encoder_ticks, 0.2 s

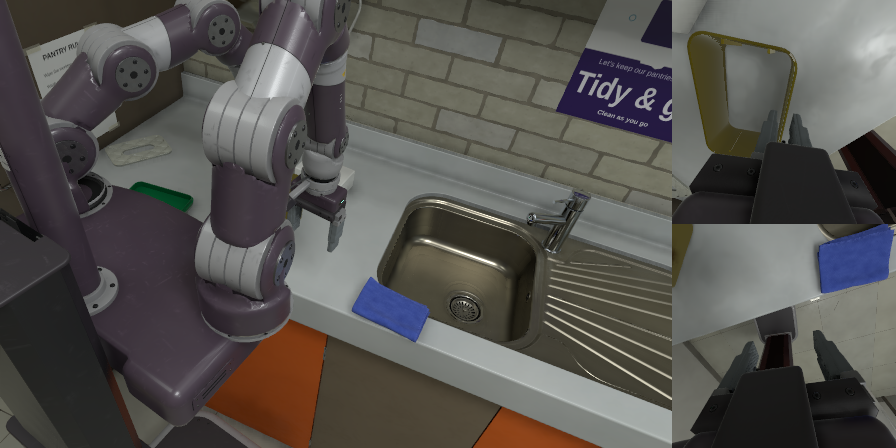R joints -11 10 26 125 3 19 7, 327 -135 199, 0 1 -100, 2 -100 -1, 80. L joints -15 51 14 91 -4 23 -31, 478 82 83, 2 2 -100, -76 -65 -3, 20. Torso joints 880. Base. Camera -259 -466 833, 67 33 -67, 52 -85 11
1925,2163,2340,3471,2078,2266,2129,80,1877,2628,2207,3079,2007,2313,1697,20,880,0,0,2048

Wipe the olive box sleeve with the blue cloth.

2039,2193,2347,3445,2047,2252,2038,80,1879,2592,2198,3096,2011,2345,1691,20,880,0,0,2048
